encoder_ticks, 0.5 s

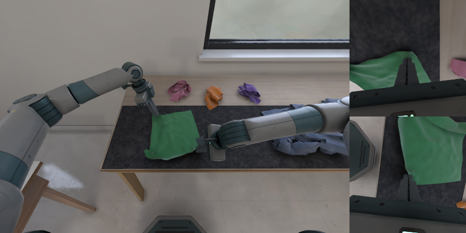R joints 76 43 -105 138 -136 69 10, 456 -112 27, 29 26 -92, 95 0 31, 2. L joints 70 30 -76 86 85 -80 -46, 656 100 49, -5 -30 -95, 99 -14 -1, 2. Torso joints 706. Base. Head 0 49. Camera 134 0 628, 66 0 -75, 0 -100 0
2911,2541,849,3614,495,2836,2167,2,2846,2391,1179,3021,3016,1142,1529,2,706,0,0,2048,2048,2603

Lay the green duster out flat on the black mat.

2911,2540,849,3614,494,2836,2167,0,2749,2472,1297,2970,3183,1226,1339,5,706,0,0,2048,2047,2603
